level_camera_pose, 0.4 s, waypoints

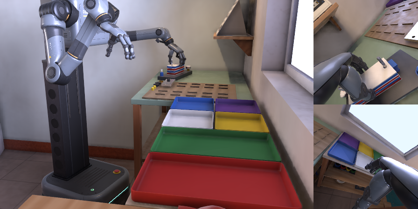R -154 156 1277, 0 100 0, 88 0 -48, 96, tips 17 -13 122, 29 106 123, 6 107 125, -18 107 121. L 129 307 2036, 1 100 1, -88 0 48, 55, tips 17 -10 124, 27 -82 125, 6 -82 125, -13 -42 57. Base. Camera 1198, 0 28 96, 100 0 0
R462539569500600500588500452096t500500500i500500500m500500500r500500500 L532577759501600501412500548055t500500500i500500500m500500500r500500500 B500500500

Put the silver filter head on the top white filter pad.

L532577759501600501412500548072t500508500i501491500m500490500r500502506
